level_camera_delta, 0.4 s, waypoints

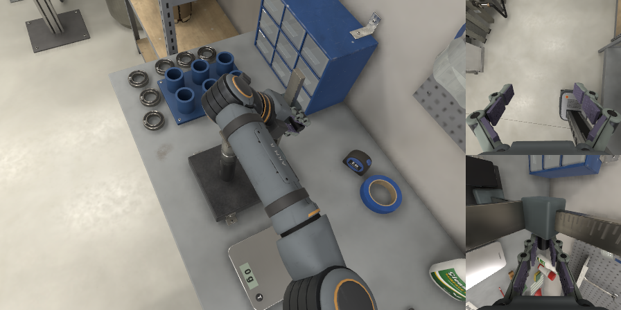R 174 549 364, 68 68 27, 61 -73 30, 21. L -743 372 -84, -31 90 30, 85 13 51, 106. Camera 839, 6 88 46, 100 -6 0

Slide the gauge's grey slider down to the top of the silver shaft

R500503500500501501479 L500500500
